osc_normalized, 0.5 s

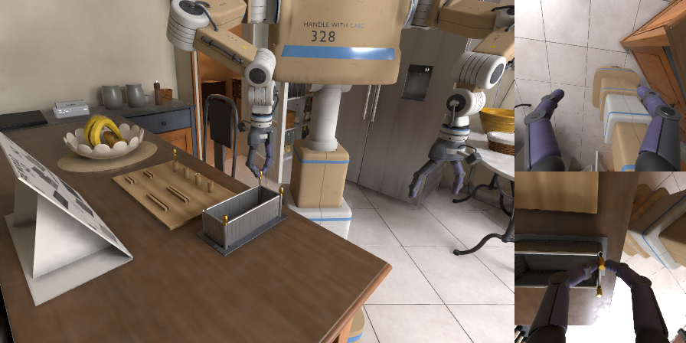R 260 -254 122, -2 1 -100, -68 73 2, 7, tips 0 -10 145, 0 13 146. L 398 204 131, 0 0 -100, 13 -99 0, 113, tips 0 65 146, 0 -65 147. Base. Camera 1036 -315 481, -91 6 -42, 6 100 3

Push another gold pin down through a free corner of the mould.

[0.001, -0.005, -0.148, 0.000, 0.000, 0.000, 1.00, 0.000, 0.000, 0.000, 0.000, 0.000, 0.000, 0.000, 0.000, 0.000, 0.000, 0.000, 0.000, -0.78, 0.000, 0.000, 0.000, 0.000, 0.000, 0.000, 0.000, 0.000, 0.000]
